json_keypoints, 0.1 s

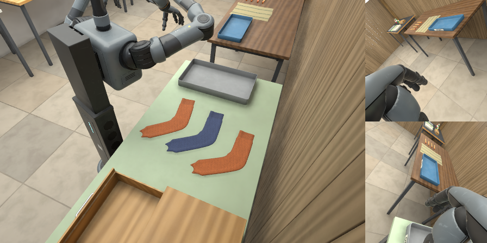R 506 46 334, 0 0 -100, 100 0 0, 96, tips 17 -13 122, 29 106 123, 6 107 125, -18 107 121. L 381 466 345, 0 0 -100, -100 0 0, 96, tips 17 13 122, 29 -106 123, 6 -107 125, -18 -107 121. Base. Camera -427 -931 988, 48 46 -75, 69 -73 0
{"right": {"points": [506.3, 46.1, 453.6, 447.8, 46.0, 333.8, 563.8, 46.1, 333.3], "thumb": [16.8, -12.7, 121.9], "index": [29.1, 106.0, 123.5], "middle": [5.6, 107.0, 124.6], "ring": [-18.0, 106.8, 121.1]}, "left": {"points": [381.6, 466.3, 465.4, 323.1, 466.2, 345.7, 439.1, 466.2, 345.2], "thumb": [16.9, 12.7, 122.0], "index": [29.1, -106.0, 123.5], "middle": [5.6, -106.9, 124.6], "ring": [-18.0, -107.0, 121.0]}, "base": [0.0, 0.0, 0.000]}

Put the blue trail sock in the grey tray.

{"right": {"points": [503.0, 46.0, 455.1, 444.9, 46.0, 335.1, 560.9, 46.0, 335.0]}, "left": {"points": [378.1, 466.2, 466.6, 320.1, 466.1, 346.6, 436.1, 466.1, 346.6]}, "base": [-1.1, 0.0, -0.013]}
